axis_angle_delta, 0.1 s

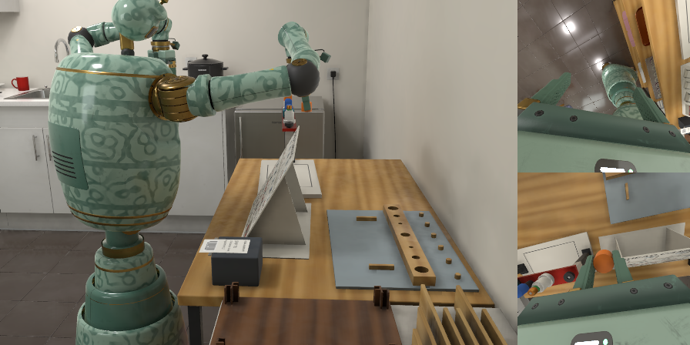R 501 -302 336, 13 -16 -98, -74 -67 1, 31. L 395 295 369, 0 0 -100, 0 -100 0, 110. Base. Camera -767 -1352 609, 68 68 -28, 70 -71 -2

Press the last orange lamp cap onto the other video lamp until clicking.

right position: 1.7 4.3 1.7; rotation: 0.48 -0.73 0.49 0.6; gripper: 0.0
left position: -0.1 0.0 0.0; rotation: -0.94 -0.35 -0.06 0.1
base: 0.0 0.0 0.0
